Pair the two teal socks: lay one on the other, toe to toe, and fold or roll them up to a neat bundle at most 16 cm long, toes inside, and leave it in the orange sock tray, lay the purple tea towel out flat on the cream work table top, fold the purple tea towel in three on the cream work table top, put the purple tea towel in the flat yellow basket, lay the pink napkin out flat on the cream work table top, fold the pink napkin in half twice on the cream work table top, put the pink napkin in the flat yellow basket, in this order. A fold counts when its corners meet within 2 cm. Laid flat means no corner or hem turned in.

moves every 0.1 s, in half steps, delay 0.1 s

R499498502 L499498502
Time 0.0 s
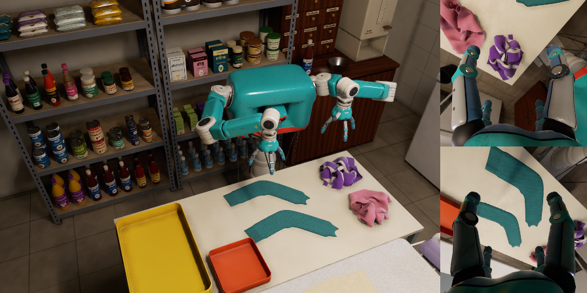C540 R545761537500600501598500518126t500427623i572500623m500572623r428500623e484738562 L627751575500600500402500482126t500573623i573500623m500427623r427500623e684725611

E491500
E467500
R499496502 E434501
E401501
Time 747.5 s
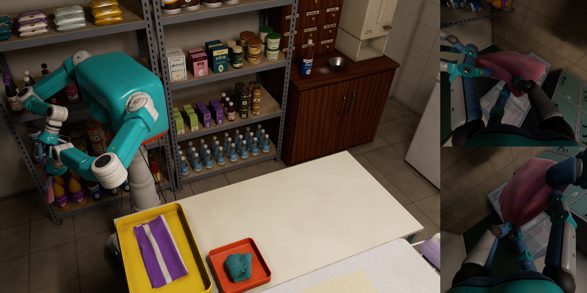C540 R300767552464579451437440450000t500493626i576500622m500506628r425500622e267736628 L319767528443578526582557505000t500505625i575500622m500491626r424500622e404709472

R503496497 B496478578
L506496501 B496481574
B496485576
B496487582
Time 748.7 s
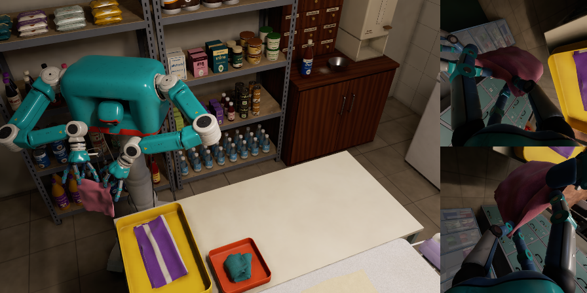C540 R357767516507579440489440420000t500493626i576500622m500506628r425500622e281736546 L387767511441578480555557560000t500505625i575500622m500491626r424500622e488709531

R500496500 B502511576
B502513569
B501516562
B500518556
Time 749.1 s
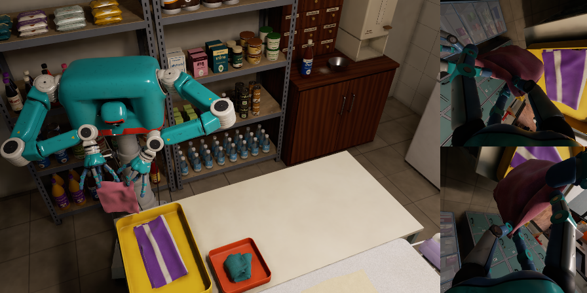C540 R377767512521579443508440420000t500493626i576500622m500506628r425500622e297736524 L408767514447578467540557571000t500505625i575500622m500491626r424500622e502709557

B499521550
B498523547
B497525542
B496527539
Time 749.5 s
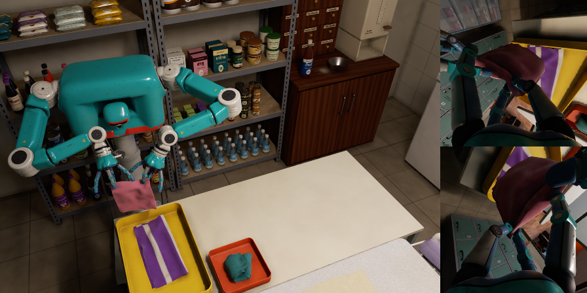C540 R390767511528579446518440422000t500493626i576500622m500506628r425500622e307736514 L420767517452578460530557576000t500505625i575500622m500491626r424500622e507709571

B496528536
B496530533
B496531527
R499496502500502500500 L499496502500502500500 B496532520
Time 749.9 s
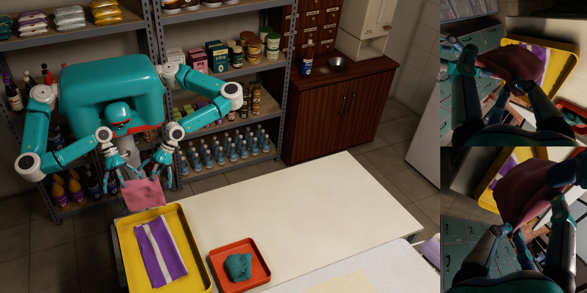C540 R398767512533579449525440424000t500493626i576500622m500506628r425500622e316736506 L427767521456578456523557579000t500505625i575500622m500491626r424500622e509709583

B497533517
L498496504
R499498502
L498498499
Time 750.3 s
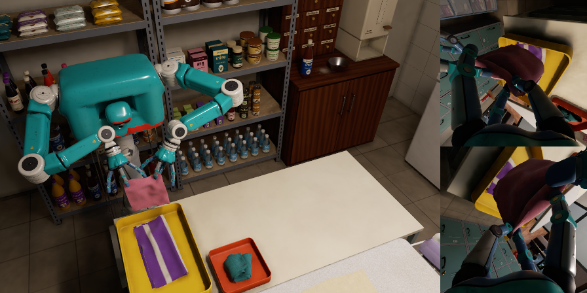C540 R401767513535579450527440424000t500493626i576500622m500506628r425500622e320736504 L430767523457578455521557579000t500505625i575500622m500491626r424500622e510709589

hold
hold
hold
hold
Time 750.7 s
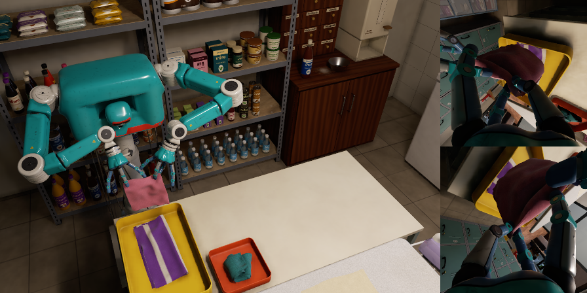C540 R400767513534579450527441424000t500493626i576500622m500506628r425500622e320736505 L429767523457578455521557579000t500505625i575500622m500491626r424500622e509709589

hold
B500500500
hold
hold
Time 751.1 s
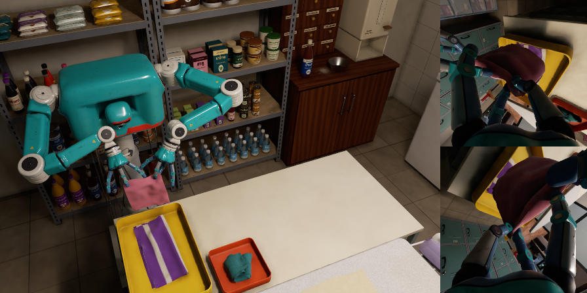C540 R401767513535579450527441424000t500493626i576500622m500506628r425500622e320736505 L430767523457578455521557579000t500505625i575500622m500491626r424500622e509709589

R497498501 L497498501
hold
hold
hold
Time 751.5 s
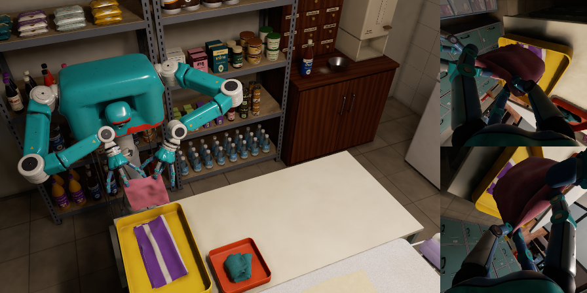C540 R400767513535579450527441424000t500493626i576500622m500506628r425500622e320736505 L430768523457578455521557579000t500505625i575500622m500491626r424500622e509709589

hold
hold
hold
hold
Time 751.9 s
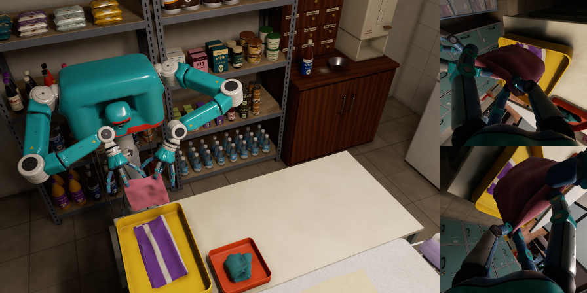C540 R400767513535579450527441424000t500493626i576500622m500506628r425500622e320736504 L430768523457578455521557579000t500505625i575500622m500491626r424500622e509709589

hold
R501496503 L501496503 B502500498
B513500498
B528500498
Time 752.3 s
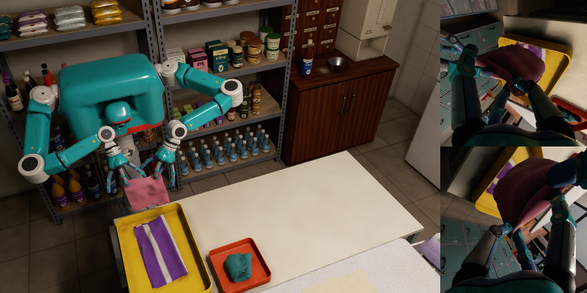C540 R401767513535579450527440425000t500493626i576500622m500506628r425500622e320736504 L430767523457578454521558579000t500505625i575500622m500491626r424500622e510709589

B538500497
R504502488 B540499496
B533499495
B519499495
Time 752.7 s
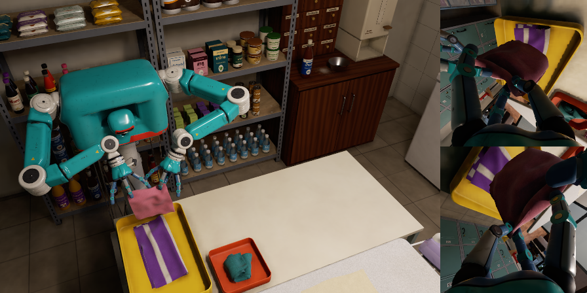C540 R408768497535580451528441424000t500493626i576500622m500506628r425500622e326736490 L437768507457578455520557580000t500505625i575500622m500491626r424500622e515709576

hold
hold
L499498502
hold
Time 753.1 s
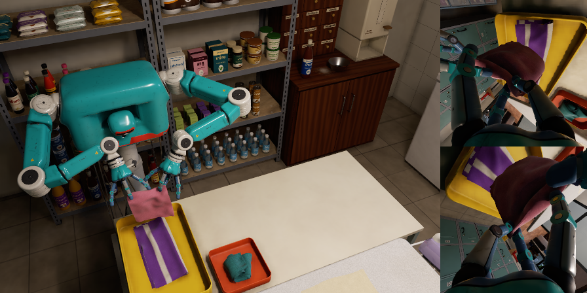C540 R407767496535579450527440424000t500493626i576500622m500506628r425500622e327736487 L437767505457578455521557579000t500505625i575500622m500491626r424500622e517709571

hold
hold
R498496504 L498496504 B500500500
hold
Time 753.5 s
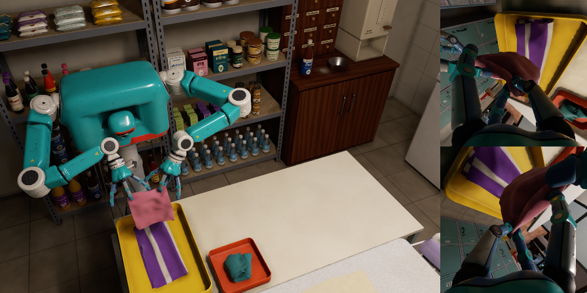C540 R408767495534579450527440424000t500493626i576500622m500506628r425500622e327736486 L437767505457578455521557579000t500505625i575500622m500491626r424500622e517709570

hold
hold
hold
hold
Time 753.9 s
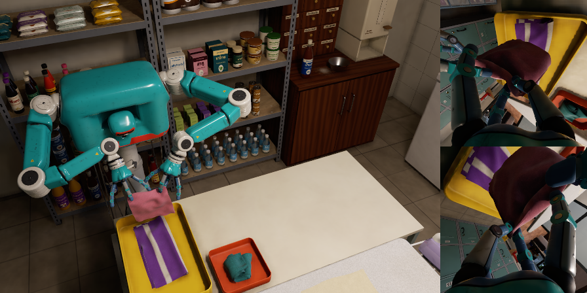C540 R408767495534579450527441424000t500493626i576500622m500506628r425500622e327736486 L437768504457578455521557579000t500505625i575500622m500491626r424500622e517710570

hold
hold
hold
hold
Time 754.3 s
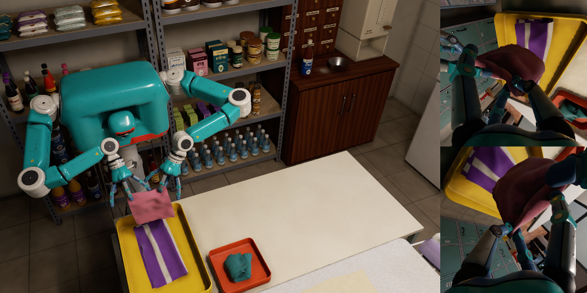C540 R408767495534579450527441424000t500493626i576500622m500506628r425500622e327736486 L437768504457578455521557579000t500505625i575500622m500491626r424500622e517710570

hold
hold
hold
hold
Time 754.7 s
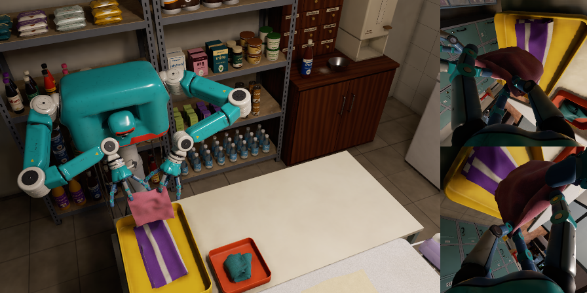C540 R408767495534579450527441424000t500493626i576500622m500506628r425500622e327736486 L437768504457578455521557579000t500505625i575500622m500491626r424500622e517710570

hold
hold
hold
hold
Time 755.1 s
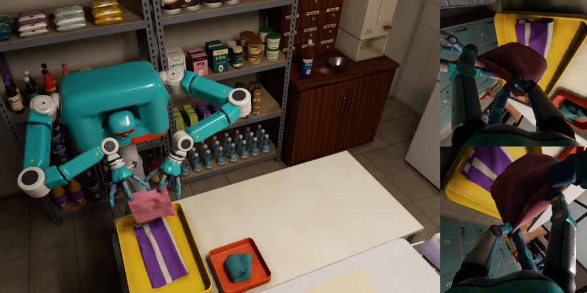C540 R408767495534579450527441424000t500493626i576500622m500506628r425500622e327736486 L437768505457578455521557579000t500505625i575500622m500491626r424500622e517710570

hold
hold
hold
hold
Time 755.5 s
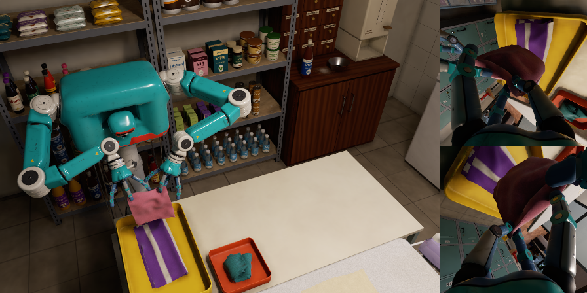C540 R408767495534579450527441424000t500493626i576500622m500506628r425500622e327736486 L437768505457578455521557579000t500505625i575500622m500491626r424500622e517710570

hold
hold
hold
hold
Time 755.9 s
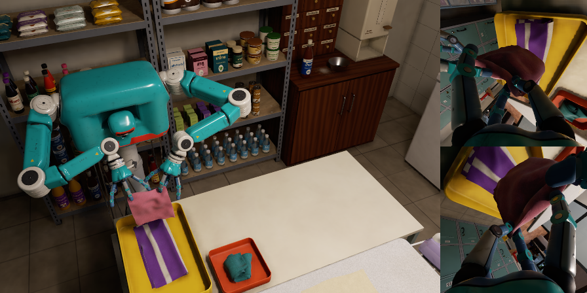C540 R408767495534579450527441424000t500493626i576500622m500506628r425500622e327736486 L437768505457578455521557579000t500505625i575500622m500491626r424500622e517710570

R504498493 L502496492
R508498479 L505496480499498502500
R511498465503502499500 L512498468
R514498460 L514500460500498504500
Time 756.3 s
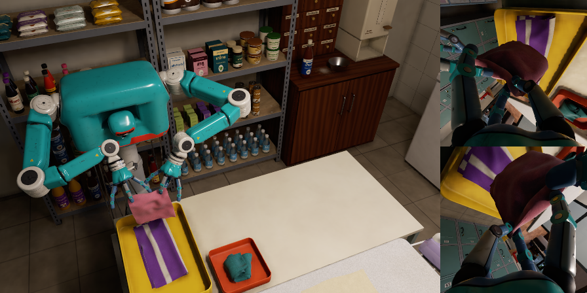C540 R409768490534580450526441424000t500493626i576500622m500506628r425500622e326735486 L438768500457578454520558579000t500505625i575500622m500491626r424500622e516710569

R515498456502502501500 L515498456500498504500
R515498456502502501500 L515498456500498504500
R515498456503502499500 L515500456498496504500
R515498454503502499500 L514500455498496504500
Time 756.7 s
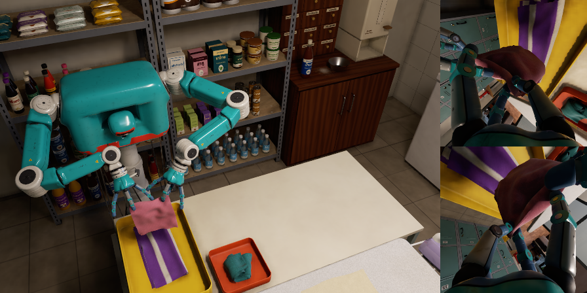C540 R412768482533581451526442422000t500493626i576500622m500506628r425500622e326734486 L441768492455577454517558580000t500505625i575500622m500491626r424500622e515710567

R515500454e503486495 L514500455500498504500
R515502454503502499500 L515498456500498504500
R513502453 L517500457498496504500
R514502455503500499500 L515502456
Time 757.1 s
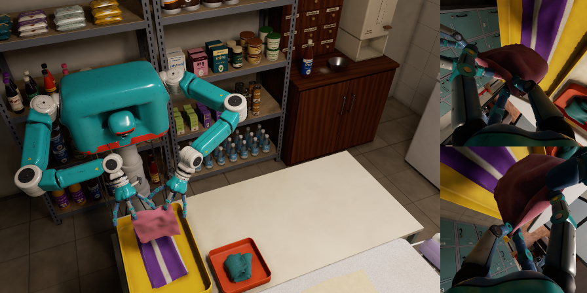C540 R416769470533582452524444421000t500493626i576500622m500506628r425500622e327732485 L445769480454575452513559580000t500505625i575500622m500491626r424500622e512712563

R515504456504500500500 L516504454499496502500
R515506456504500502500 L518504455500496504500e483510480
R515506456504500502500 L517506457
R515508456504500500500 L517506457498498504500
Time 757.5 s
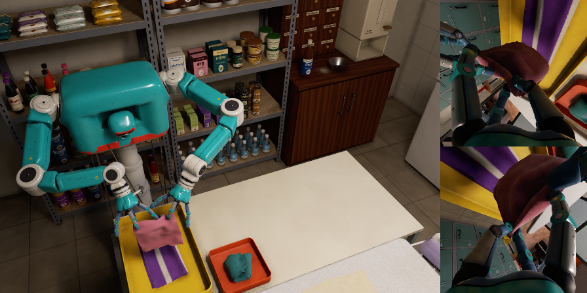C540 R419771461532583455525447419000t500493626i576500622m500506628r425500622e329731485 L448771471453574451510559580000t500505625i575500622m500491626r424500622e509714559

R513510457 L513508457498496504500
R512510459503502499500 L513510457498496504500
R514510460504502500500 L513512457
R514510460 L516516459499498502500
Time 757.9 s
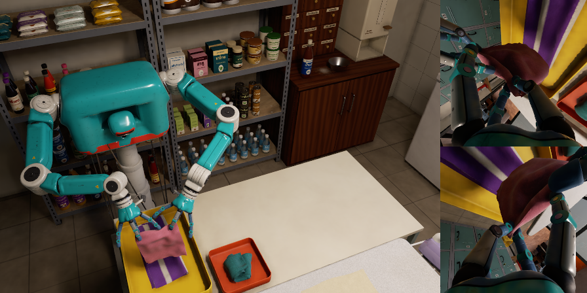C540 R422774450532585458524450417000t500492626i576500622m500506628r425500622e334731485 L452774460452572450507560580000t500505625i575500622m500491626r424500622e502721554

R513512462502500501500 L515514461498496504500
R511514465503500499500 L514514464
R512516468503502499500 L511516470501498503500
R510516471503502499500 L509516473
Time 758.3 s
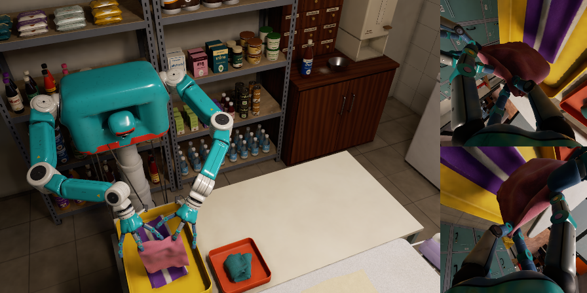C540 R425778442531586459523451416000t500492626i576500622m500506628r425500622e340731487 L455778452451571449504560580000t500505625i575500622m500491626r424500622e495726549

R508512479 L508512479500498500500
R505508487 L505508487
R503502495 L501502494500498500500
hold
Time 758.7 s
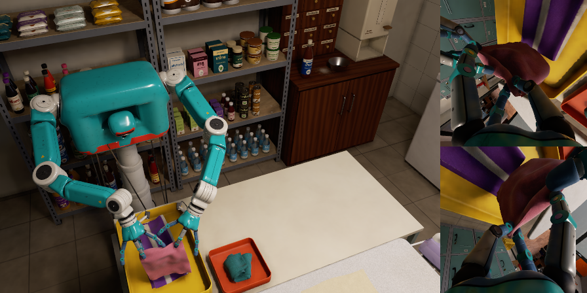C540 R427781438532586460523452415000t500492626i576500622m500506628r425500622e343731488 L456781448451571449503560580000t500505625i575500622m500491626r424500622e490728546

hold
hold
hold
hold
R499504502 L499502502
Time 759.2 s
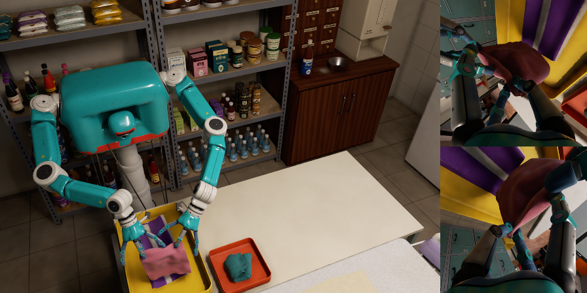C540 R427781438532586460523452415000t500492626i576500622m500506628r425500622e343731488 L456780448451571449503560580000t500505625i575500622m500491626r424500622e490728546

R499510502 L498510504
R500514504499498502500 L498518504499500497500
R498516508e502502501 L497520505
R497518510498498504500 L494518508497500496500
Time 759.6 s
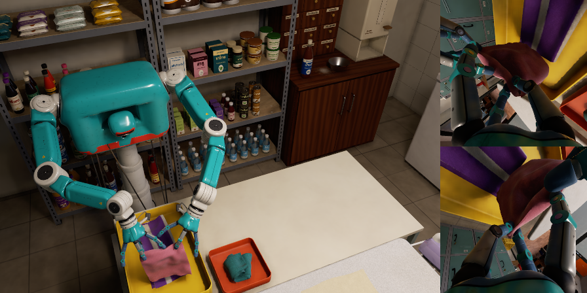C540 R427784439531586460524452416000t500492626i576500622m500506628r425500622e343732488 L456784448452571449504560580000t500505625i575500622m500491626r424500622e489729547

R494518512498498504500 L494518512497502496500
R493516519496498504500 L494516517498502495500
R491514522496498504500 L491514522498502495500e517496511
R490514524495498506500 L492512525496502494500
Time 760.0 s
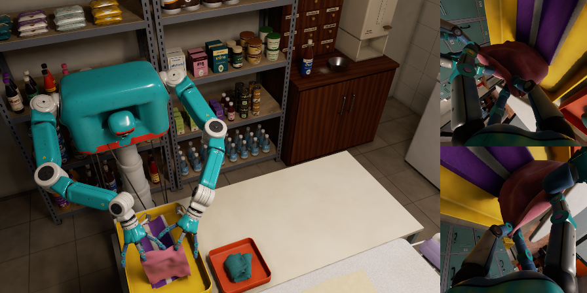C540 R426788442529586458527451417000t500492626i576500622m500506628r425500622e342734489 L454788451454572448507561579000t500505625i575500622m500491626r424500622e492730548

R490514524495496506500 L493512523497504492500
R493512523495496506500 L494514521497504492500
R492512521495496506500 L492512521495504493500
R494510521494496508500 L492512521495504493500
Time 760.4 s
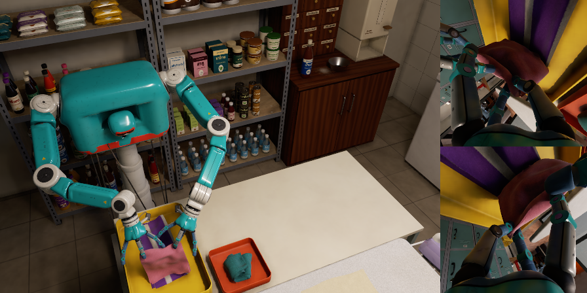C540 R424791446527586456531449420000t500493626i576500622m500506628r425500622e340736489 L453792456457573447512563577000t500505625i575500622m500491626r424500622e495730551

R494510521494496508500 L493512523496504491500
R494510521494496508500 L491512522496504491500
R492510521494496508500 L490512520496506491500
R492512521496496507500 L490512520496506491500
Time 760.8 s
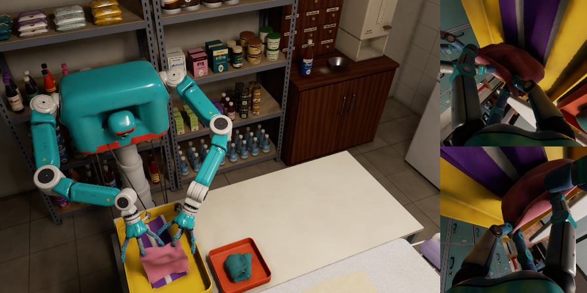C540 R422794450523585452537447423000t500493626i576500622m500506628r425500622e340737490 L451795460460574446518564574000t500505625i575500622m500491626r424500622e497730552

R494512521496494507500 L491512522495504493500
R491514522494494508500 L491512522495504493500
R490514524495496506500 L492514525496504494500
R493514523495496506500 L492514525496504496500
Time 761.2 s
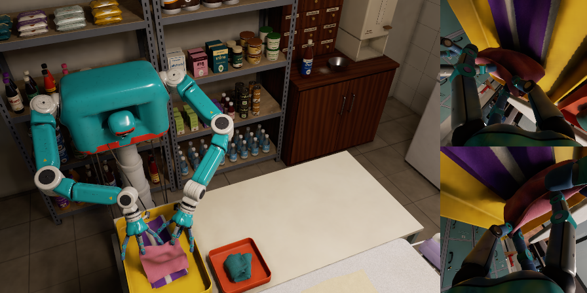C540 R421797454520584450542447427000t500493626i576500622m500506628r425500622e339739490 L450798464462574445524566571000t500505625i575500622m500491626r424500622e499729554

R495512520495496506500 L491512522496504496500e506500505
R496510516496496504500 L494508517496504496500
R495506511 L495504513
R496504507
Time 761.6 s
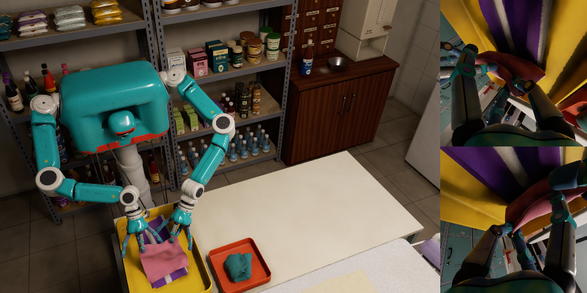C540 R420801458518583448546446430000t500493626i576500622m500506628r425500622e339741491 L448801468463573443529567568000t500505625i575500622m500491626r424500622e500729555

R498500504
hold
hold
hold
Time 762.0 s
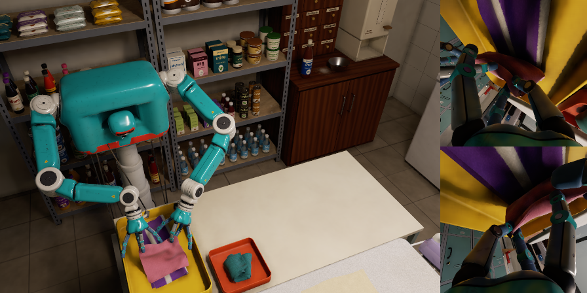C540 R419802459518583448547446430000t500493626i576500622m500506628r425500622e339741491 L448802469463573443529567568000t500505625i575500622m500491626r424500622e500730556

hold
hold
hold
hold
